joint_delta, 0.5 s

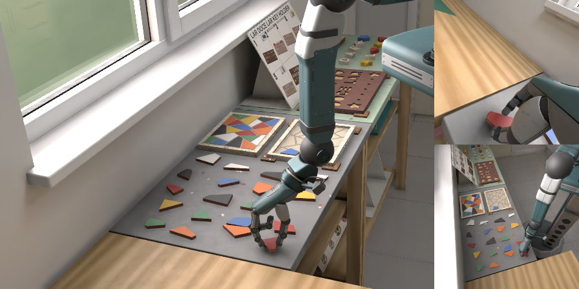R joints -85 78 101 -40 19, 79 511 21, -19 10 -98, 34 94 3, 13, tips 16 26 124, 15 66 125, 7 44 68. Torso joints 816. Base. Camera -1030 974 866, 85 -28 -44, -34 -94 -8

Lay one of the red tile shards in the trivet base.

R519451563487501492t500505499i501494499m500500503 B500500500
